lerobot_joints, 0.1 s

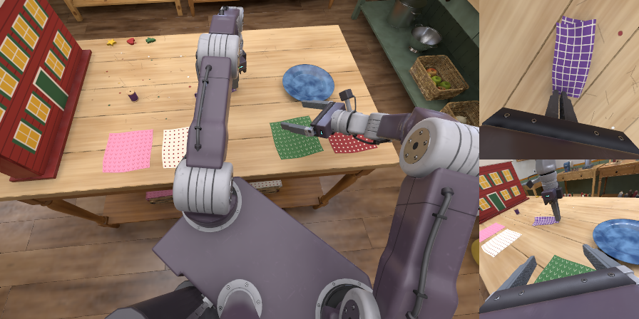R joints -22 54 89 86 51 45, 468 194 93, 3 85 -53, 100 -3 0, 110. L joints 35 67 46 0 66 -57, 494 487 23, 1 0 -100, 38 93 1, 6. Torso joints 607. Camera -9 42 698, 34 28 -90, 64 -77 0
{"right_j1.pos": -21.7, "right_j2.pos": 54.4, "right_j3.pos": 88.6, "right_j4.pos": 86.4, "right_j5.pos": 51.3, "right_j6.pos": 44.9, "right_grip.pos": 100, "left_j1.pos": 34.7, "left_j2.pos": 67.3, "left_j3.pos": 45.5, "left_j4.pos": 0.1, "left_j5.pos": 66.4, "left_j6.pos": -56.9, "left_grip.pos": 5, "t1.pos": 607.1}

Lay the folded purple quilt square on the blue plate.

{"right_j1.pos": -21.7, "right_j2.pos": 54.4, "right_j3.pos": 88.7, "right_j4.pos": 86.5, "right_j5.pos": 51.2, "right_j6.pos": 44.9, "right_grip.pos": 100, "left_j1.pos": 35.7, "left_j2.pos": 62.9, "left_j3.pos": 49.7, "left_j4.pos": 0.1, "left_j5.pos": 66.8, "left_j6.pos": -49.0, "left_grip.pos": 21, "t1.pos": 607.2}
